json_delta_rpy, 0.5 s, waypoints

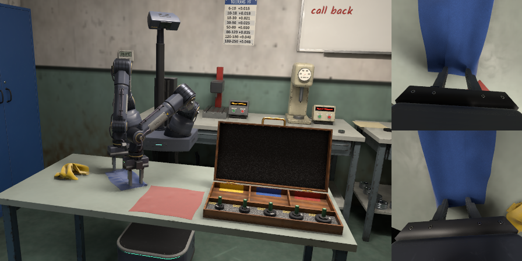R 417 -80 21, 1 -2 -100, 70 -72 3, 42. L 574 73 23, 1 -2 -100, -70 71 -2, 42. Base. Camera 1917 612 636, -95 -18 -24, -20 98 3

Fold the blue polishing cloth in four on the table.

{"right": {"position": {"x": 0.6, "y": 0.2, "z": -10.2}, "rotation": {"roll": 0.2, "pitch": -0.1, "yaw": 0.0}}, "left": {"position": {"x": -1.3, "y": -0.3, "z": -9.9}, "rotation": {"roll": 0.1, "pitch": -0.2, "yaw": 0.0}}}
